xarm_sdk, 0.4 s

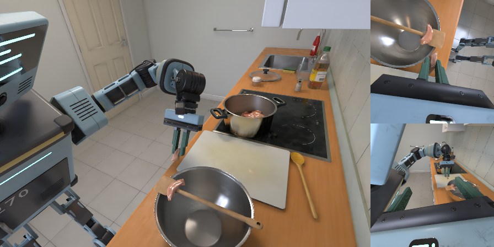R 356 -84 364, 6 99 -15, 98 -3 22, 110. L 509 278 191, 3 -49 -87, -100 -6 1, 15. Camera 753 -82 579, -43 71 -55, 88 48 -5
right.set_servo_cartesian([355.8, -84.0, 364.2, 124.8, -74.5, 142.5])
right.set_gripper_position(850)
left.set_servo_cartesian([508.6, 277.9, 191.4, 179.7, -29.4, -86.4])
left.set_gripper_position(117)

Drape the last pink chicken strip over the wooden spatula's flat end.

right.set_servo_cartesian([355.8, -84.1, 364.2, 124.8, -74.5, 142.5])
left.set_servo_cartesian([501.4, 210.3, 183.2, 179.6, -29.3, -89.4])
left.set_gripper_position(114)
